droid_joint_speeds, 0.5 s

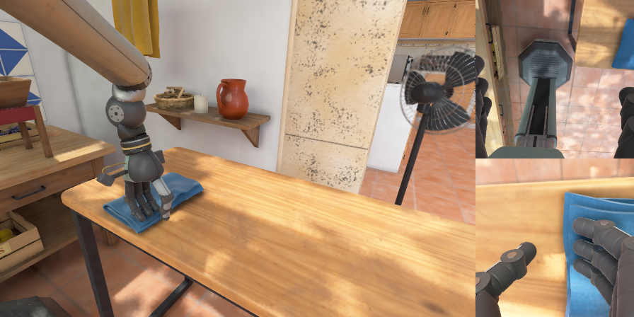R joints 45 84 -76 109 -66 -26 23, 345 -524 807, 1 -22 -98, 0 98 -22, 36, tips 0 -28 145, 23 26 147, 0 26 147, -23 26 147. L joints 151 -8 -122 75 -69 68 -102, 482 -63 1307, 0 0 -100, 0 -100 0, 126, tips 0 76 145, 23 -74 147, 0 -74 147, -23 -74 147. Torso joints 776. Camera 18 -933 1154, 79 47 -39, 52 -86 2

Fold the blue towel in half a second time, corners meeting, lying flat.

[0.08, 0.06, 0.08, 0.14, -0.19, 0.04, 0.12, 0.72, 0.000, 0.000, 0.000, 0.000, 0.000, -0.002, 0.000, 0.000, 0.000, 0.000, 0.000, 0.000, 0.00, 0.01, 0.00, 0.01, 0.00, -0.01, 0.00, 0.00, 0.000, 0.000, 0.000, 0.000, 0.000, 0.000, 0.000, 0.000, 0.000, 0.000, 0.000, 0.000, 0.000]
